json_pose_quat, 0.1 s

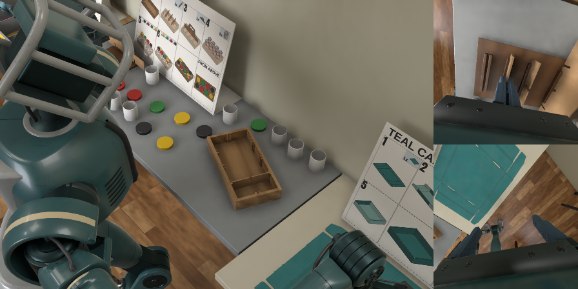R 500 -344 263, 0 0 -100, 0 -100 0, 110. L -12 693 36, 0 0 -100, 80 60 0, 2. Base. Camera 269 -727 1124, 6 68 -73, 100 -8 1
{"right": {"position": [0.500, -0.344, 0.263], "rotation": [0.000, -1.000, 0.001, 0.000], "gripper": 0.110}, "left": {"position": [-0.012, 0.693, 0.036], "rotation": [0.002, -0.447, -0.895, 0.000], "gripper": 0.002}, "base": [0.000, 0.000, 0.000]}

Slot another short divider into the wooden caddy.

{"left": {"position": [-0.013, 0.693, 0.043], "gripper": 0.000}}
